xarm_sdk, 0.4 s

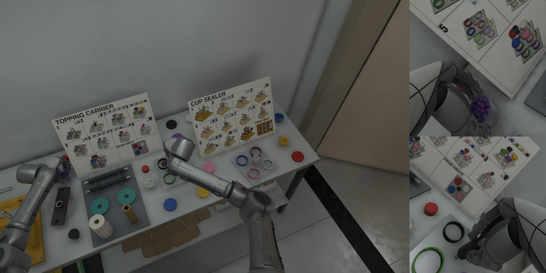R 770 -63 102, 0 -1 -100, 94 34 -1, 18, tips 15 31 134, 26 64 135, 7 67 135, -11 47 61. L 819 439 38, 0 0 -100, -98 18 0, 52, tips 13 -17 134, 25 -85 136, 6 -84 135, -11 -43 71. Base. Camera 74 -87 1203, 58 -10 -81, -19 -98 -1
right.set_servo_cartesian([769.9, -63.3, 102.0, -179.5, 0.5, 110.0])
right.set_gripper_position(146)
right.move_thumb(15.4, 31.4, 134.5)
right.move_index(26.1, 64.2, 135.0)
right.move_middle(6.5, 66.7, 134.9)
right.move_ring(-10.8, 46.6, 60.5)
left.set_servo_cartesian([819.0, 438.9, 38.0, 180.0, -0.2, -100.2])
left.set_gripper_position(422)
left.move_thumb(13.1, -16.9, 133.8)
left.move_index(25.5, -84.7, 135.7)
left.move_middle(6.3, -84.5, 135.3)
left.move_ring(-10.8, -43.3, 71.3)
base.move(0.0, 0.0, 0.0)

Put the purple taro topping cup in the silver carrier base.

right.set_servo_cartesian([770.7, -63.4, 66.4, -179.8, 0.5, 110.0])
right.set_gripper_position(26)
right.move_thumb(16.3, 44.0, 131.3)
right.move_index(24.8, 58.8, 133.5)
right.move_middle(6.4, 62.2, 133.2)
right.move_ring(-10.8, 46.7, 60.5)
left.set_servo_cartesian([819.5, 439.4, 37.8, 180.0, -0.2, -100.1])
left.set_gripper_position(368)
left.move_thumb(13.3, -17.2, 133.8)
left.move_index(25.5, -75.9, 135.7)
left.move_middle(6.8, -81.2, 135.4)
left.move_ring(-10.8, -43.3, 70.7)
base.move(0.1, 0.0, 0.0)
